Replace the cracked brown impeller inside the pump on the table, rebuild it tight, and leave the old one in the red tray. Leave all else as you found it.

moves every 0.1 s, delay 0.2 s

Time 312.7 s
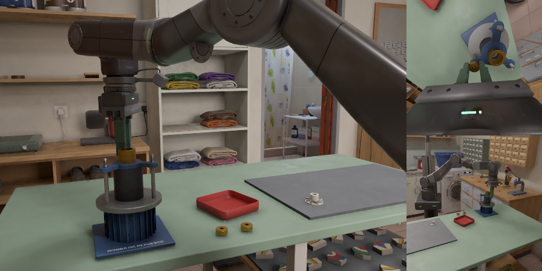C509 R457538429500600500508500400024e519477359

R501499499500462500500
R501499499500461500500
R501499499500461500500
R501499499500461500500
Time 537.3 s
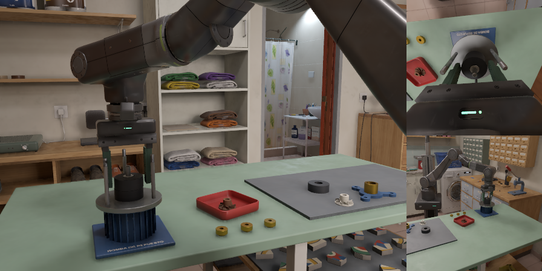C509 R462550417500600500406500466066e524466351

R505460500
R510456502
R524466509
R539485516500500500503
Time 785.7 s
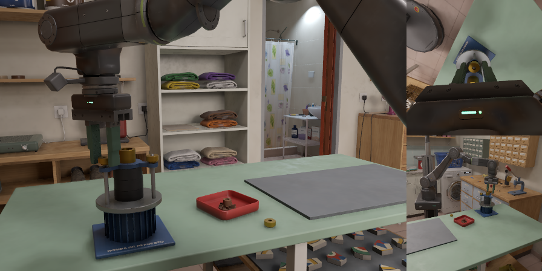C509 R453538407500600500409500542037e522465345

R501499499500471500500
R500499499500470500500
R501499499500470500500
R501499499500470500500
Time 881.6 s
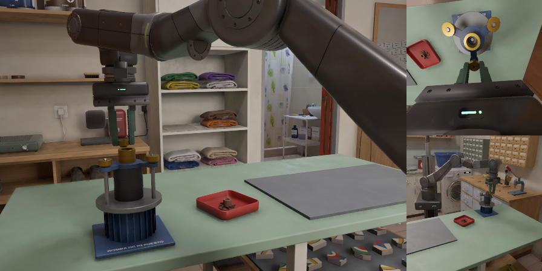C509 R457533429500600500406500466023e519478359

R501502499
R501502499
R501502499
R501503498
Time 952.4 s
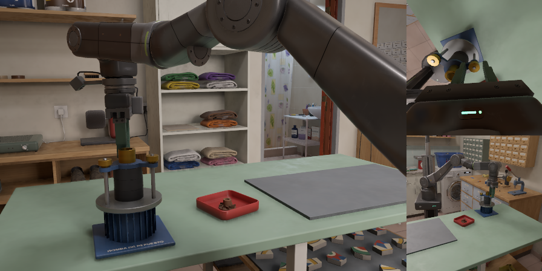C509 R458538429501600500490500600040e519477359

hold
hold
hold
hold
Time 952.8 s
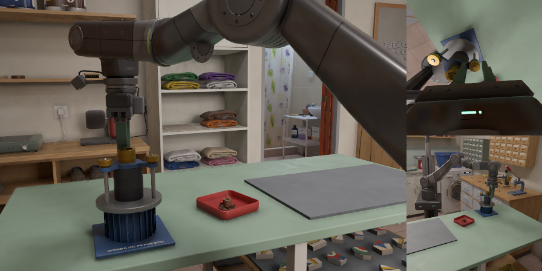C509 R458538429500600500490500600036e519477359

R501499499500500500496
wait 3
R501499499500500500496
hold
R501499499500500500496
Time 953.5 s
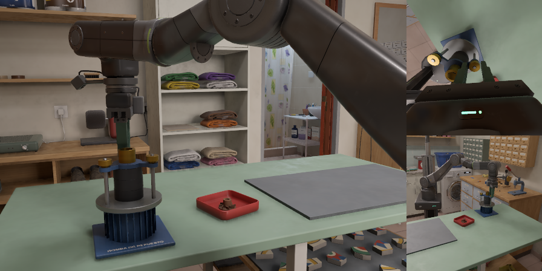C509 R458538429500600500490500600028e519477359

hold
R501499499501500500496
hold
hold
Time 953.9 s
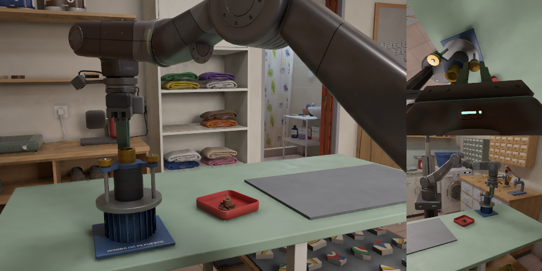C509 R458538429500600500490500600024e519477359

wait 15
R501499499500500500515
R501499499500500500514
hold
hold
hold
hold
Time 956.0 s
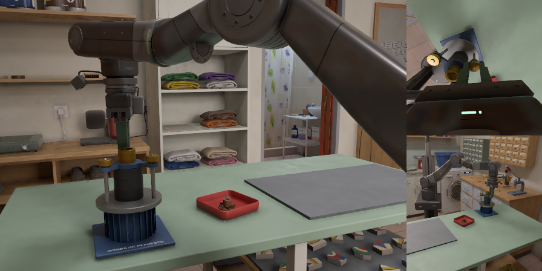C509 R458538429500600500490500600032e519477359

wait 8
R501499499500493500500
R501499499500481500500
R501499499500473500500
R501499498500470500500
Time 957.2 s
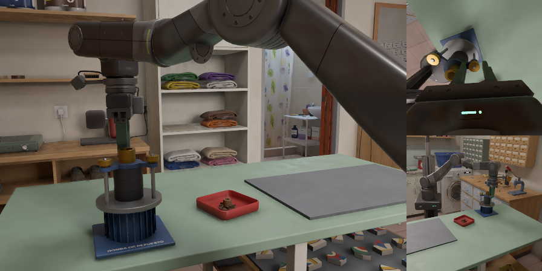C509 R458538429500600500482500598038e519477359

R501499498500470500500
R501498499500470500500
R502498499500470501500
R502499499500470501500
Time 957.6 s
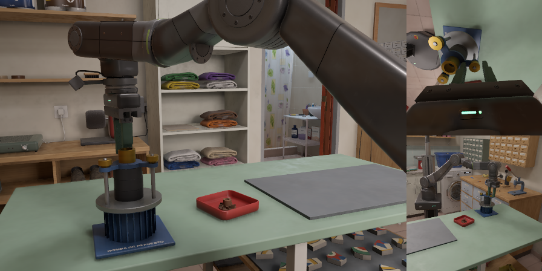C509 R458538429500600500440500580038e519477359

R501499499501470500500
R500499499501471500500
R501499499500471500500
R502499499500470500500
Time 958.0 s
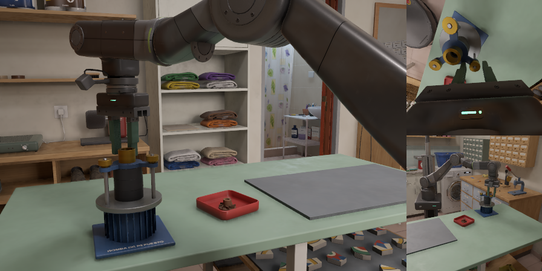C509 R458539429499600501410499544038e519476359

R501499499500470500500
R501498499500470500500
R501499499500470500500
R501499499500471500500
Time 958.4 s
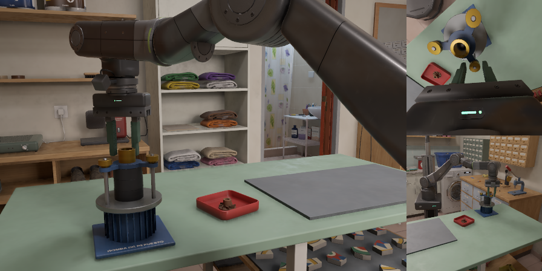C509 R458538429499600500400499500038e519477359

R501499499500471500500
R501499499500470500500
R501499499500470500500
R501499498501470500500
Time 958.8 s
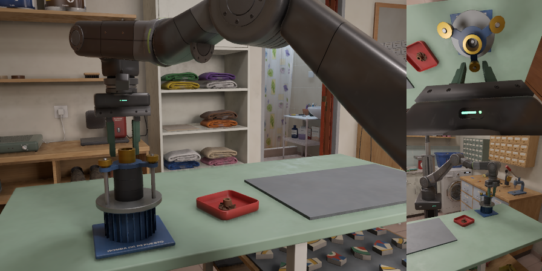C509 R458538429499600500411499455038e519477359

R501499498501470500500
R501498499500470500500
R501499500500471500500
R501499499500471500500
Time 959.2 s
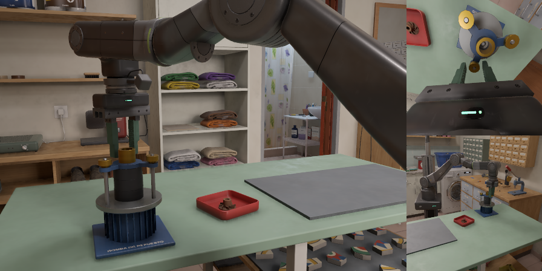C509 R457538429499600500441500420038e519477359

R501498498500470500500
R501499499500470500500
R501499499500470500500
R501499499500477500500
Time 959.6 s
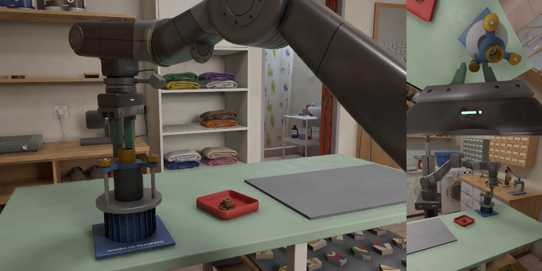C509 R457538429500600500483499402038e519477359

R501499499501490500500
hold
R501499499500500500500
hold
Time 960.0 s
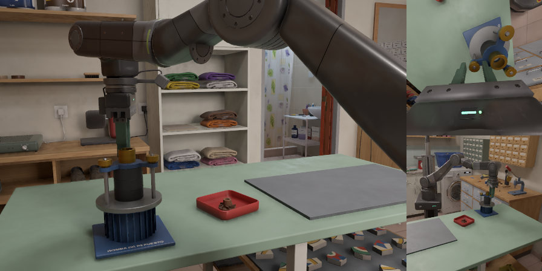C509 R457539429500600500509500400038e519477359

R502499499
hold
hold
hold
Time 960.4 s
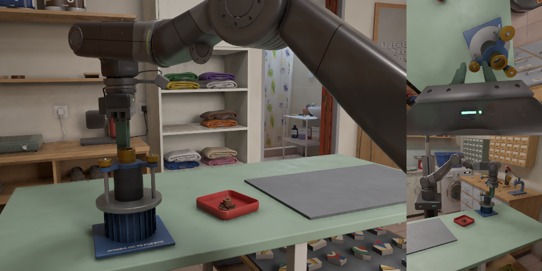C509 R457539429500600500509500400038e519477359

R501499499500500500496
hold
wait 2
R501498499500500500496
hold
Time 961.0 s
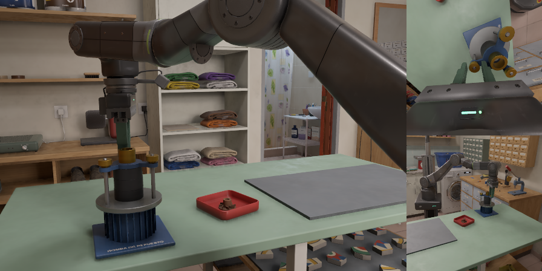C509 R458539429500600500509500400034e519477359

R501499498500500500496
hold
R501499499500500501496
hold
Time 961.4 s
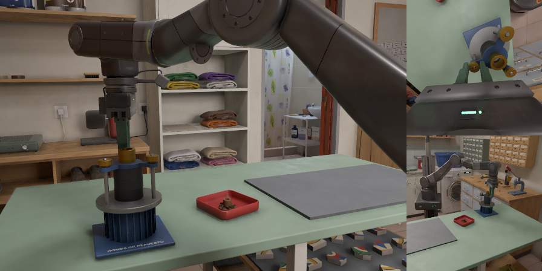C509 R458538429500600499509499400026e519477359

R501499499500500500496
hold
hold
hold
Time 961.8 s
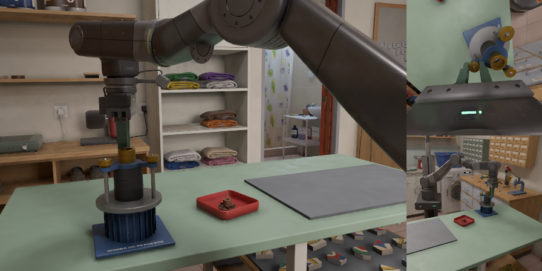C509 R458538429500600499509499400024e519477359

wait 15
R501499499501504500500
R501499499501510500500
R501499499500513500500
R501499499500515500500
R501499499500515500500
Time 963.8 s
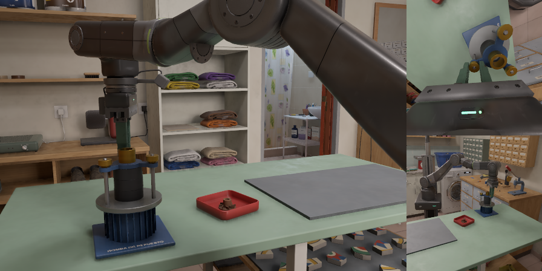C509 R458538429500600500502500400024e519477359

R501499499500515500500
R501499499500515500500
R501499499500515500500
R501499499500515500500
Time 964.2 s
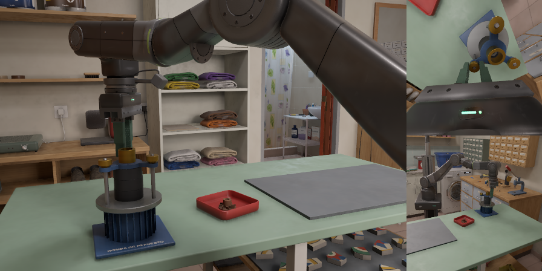C509 R458538429500600500479500402024e519477359

R501499499500515500500
R501499499500515500500
R501499499500515500500
R501499499500514500500
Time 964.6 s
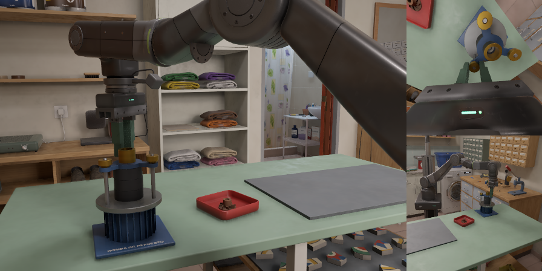C509 R458538429500600500454500411024e519477359

R501499499500514500500
R501499499500515500500
R501499499500515500500
R501499499500515500500
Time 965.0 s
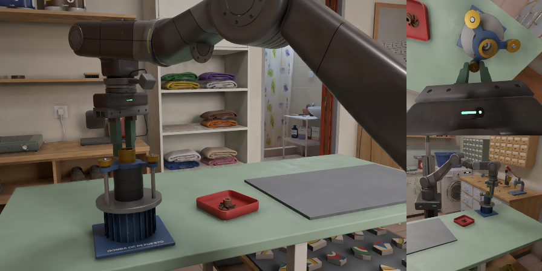C509 R458538429500600500435500424024e519477359

R501499499500515500500
R501499499500511500500
R501499499500505500500
hold
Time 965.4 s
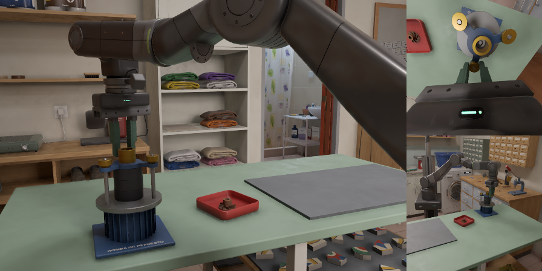C509 R457538429500600500420500440024e519477359

hold
R501499499500509500500
R501499499500525500500
R501499499500536500500
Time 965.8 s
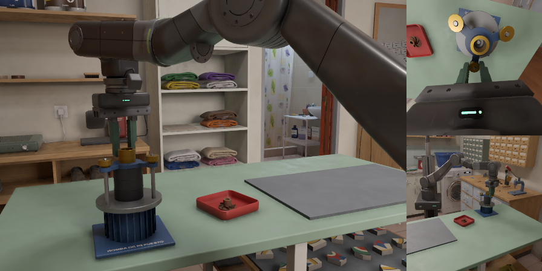C509 R457538429500600500417500444024e519477359

R501499499500539500500
R501499499500539500500
R501499499500538500500
R501499499500538500500
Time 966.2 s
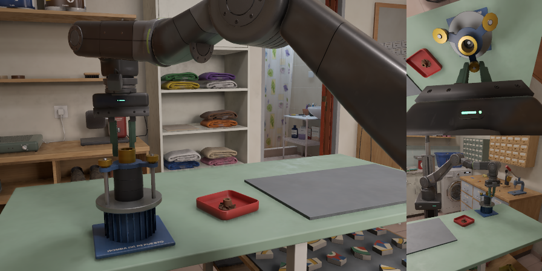C509 R457538429500600500400500494024e519477359

R501499500500539500500
R501499500500539500500
R501499499500539500500
R501499499500539500500
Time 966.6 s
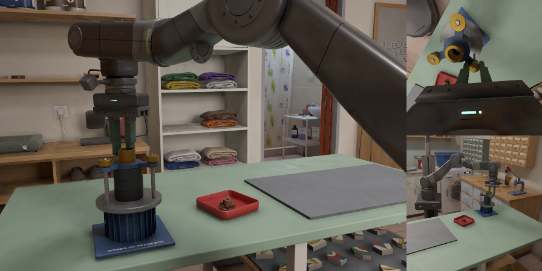C509 R457539429500600500411500545024e519477359

R501499499500539500500
R501499499500539500500
R501499499500539500500
R501499499500539500500
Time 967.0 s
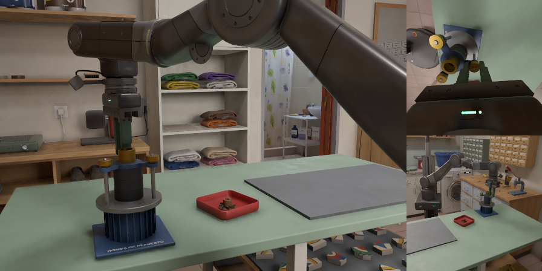C509 R457539429500600500452500588024e519477359

R501499499500530500500
R501499499500514500500
hold
hold
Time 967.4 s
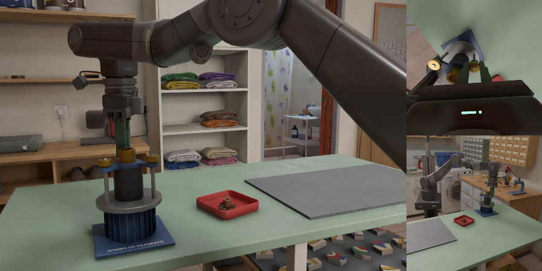C509 R457539429500600500507500600024e519477359

R501499499500500500514
hold
hold
hold
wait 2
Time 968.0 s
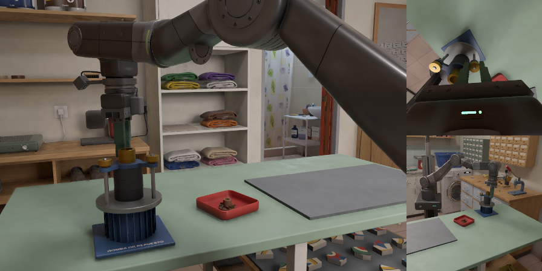C509 R457539429500600500508500600032e519478359

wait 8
R501499499500494500500
R501499499500482500500
R502499499500475500500
R502499499500473500500
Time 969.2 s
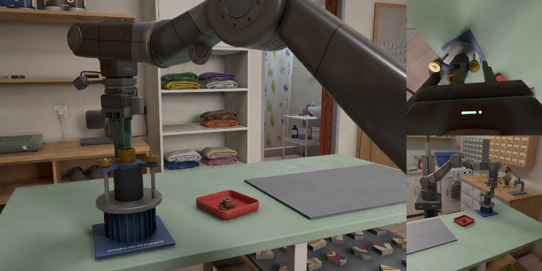C509 R457539429500600500500500600038e519478359

R501498499500473500500
R501499498500473500500
R501499498500473500500
R501499499500473501500
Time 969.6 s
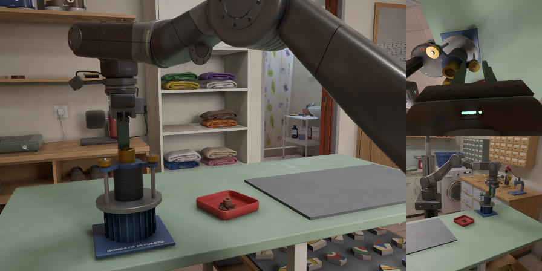C509 R457539429500600500464500593038e519478360

R501499499500473501500
R502498499500473500500
R501498499501473500500
R501499499501473500500
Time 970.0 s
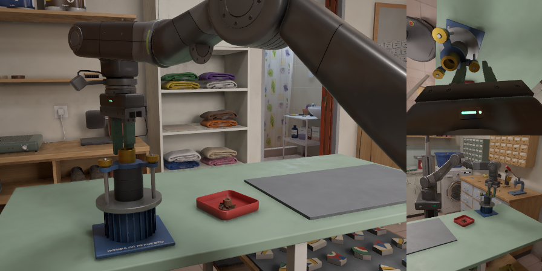C509 R458539429500600500426500567038e519477359

R501499499500473500500
R501499500500473500500
R501499500500473500500
R501499499500473500500
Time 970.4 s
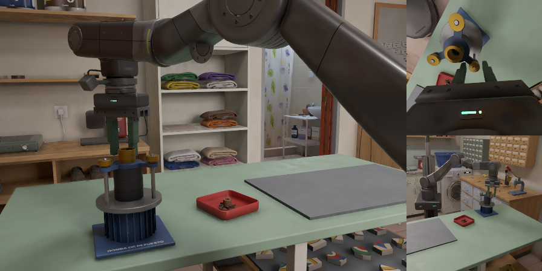C509 R457539429500600500405500530038e519477359

R501499498500473500500
R502499498500473500500
R501499499500473500500
R501499499500473500500
